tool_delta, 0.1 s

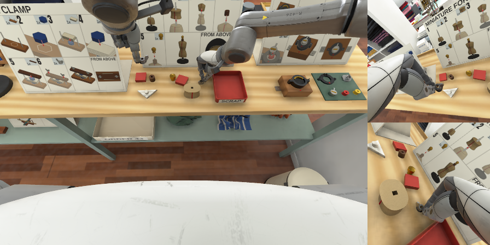R 87 519 491, 0 100 -1, -61 0 79, 0, tips 17 43 134, 18 57 136, 7 47 76, -11 44 68. L -140 318 384, -1 100 0, 44 0 -90, 0, tips 17 -41 134, 22 -54 135, 7 -49 68, -11 -47 60. Base. Head 0 62. Camera 1390, 0 88 47, 100 0 0

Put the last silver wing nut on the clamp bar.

R497500472500500503500t502516494i503484493m500500498r500500498 L500500500500500500501t509482493i500517492m500500500r500500500 B500500500 E500499
